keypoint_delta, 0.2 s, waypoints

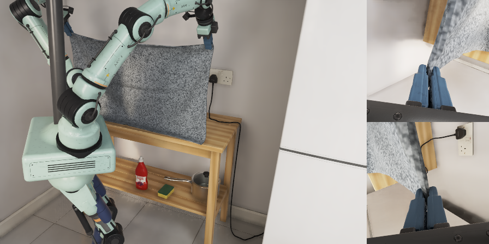R 116 154 1254, 22 82 53, 32 -57 76, 8. L -618 153 1602, 22 82 53, -32 57 -76, 8. Camera 1372, 1 38 92, 100 -3 0

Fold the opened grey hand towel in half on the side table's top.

R501502503502495505500500498 L500502500503496507500500500
